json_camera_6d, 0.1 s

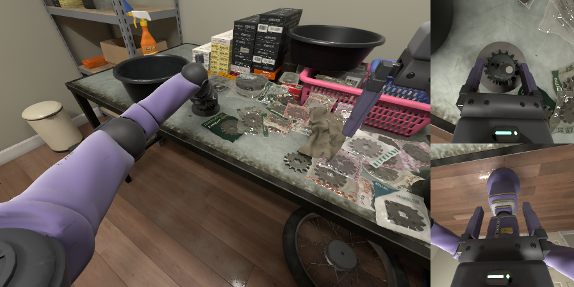R 184 -6 176, 0 73 68, 83 37 -41, 68. L -34 -143 593, 8 9 99, 99 8 -9, 62. Camera 329, 0 -73 -68
{"right": {"position": [0.184, -0.006, 0.176], "rotation": [0.551, -0.568, 0.611, 0.834, 0.372, -0.407], "gripper": 0.068}, "left": {"position": [-0.034, -0.143, 0.593], "rotation": [0.091, -0.993, 0.079, 0.992, 0.084, -0.090], "gripper": 0.062}}

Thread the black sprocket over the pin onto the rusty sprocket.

{"right": {"position": [0.184, -0.006, 0.176], "rotation": [0.551, -0.568, 0.611, 0.834, 0.373, -0.406], "gripper": 0.068}, "left": {"position": [-0.034, -0.142, 0.594], "rotation": [0.092, -0.993, 0.079, 0.992, 0.085, -0.090], "gripper": 0.068}}
